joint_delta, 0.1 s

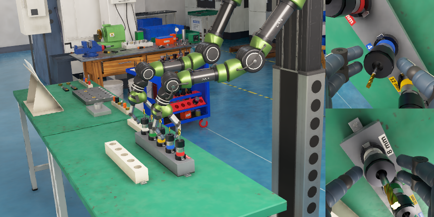R joints 1 23 67 -11 -64 -155, 626 -235 130, -20 8 -98, -90 38 22, 44, tips 0 -31 145, 12 30 147, -12 30 146. L joints -18 30 56 12 -60 154, 631 35 131, -16 14 -98, 74 -63 -21, 44, tips 0 31 145, 12 -30 147, -12 -30 147. Torso joints 844. Base. Camera 1397 1587 781, -41 -86 -29, -89 45 -6

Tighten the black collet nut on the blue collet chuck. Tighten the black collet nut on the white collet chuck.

R502497503518512456501t500500500i500500500m500500500 L498497505480508546499t500500500i500500500m500501500 B500500500
